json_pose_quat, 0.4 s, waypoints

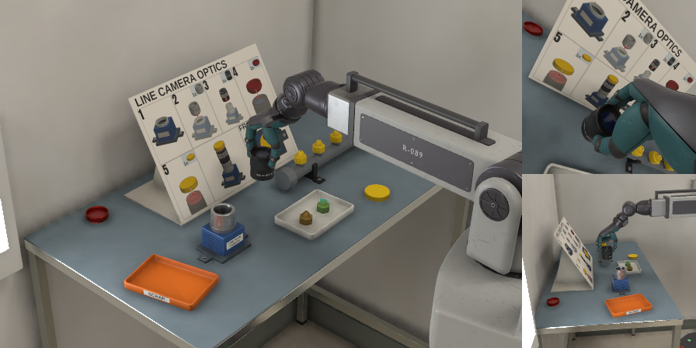R 658 -194 132, 0 0 -100, 94 -34 0, 48, tips 15 16 122, 23 79 123, 7 79 123, -8 28 65, -17 30 57. Camera -174 1270 1079, 43 -75 -51, -87 -50 1
{"arm": {"position": [0.658, -0.194, 0.132], "rotation": [0.000, -0.820, -0.573, -0.002], "gripper": 0.048, "thumb": [0.015, 0.016, 0.122], "index": [0.023, 0.079, 0.123], "middle": [0.007, 0.079, 0.123], "ring": [-0.008, 0.028, 0.065], "little": [-0.017, 0.030, 0.057]}}

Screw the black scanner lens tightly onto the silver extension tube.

{"arm": {"position": [0.654, -0.154, 0.166], "rotation": [0.000, -0.668, -0.744, -0.002], "gripper": 0.033, "thumb": [0.015, 0.033, 0.118], "index": [0.023, 0.074, 0.123], "middle": [0.006, 0.069, 0.121], "ring": [-0.008, 0.029, 0.063], "little": [-0.016, 0.031, 0.057]}}
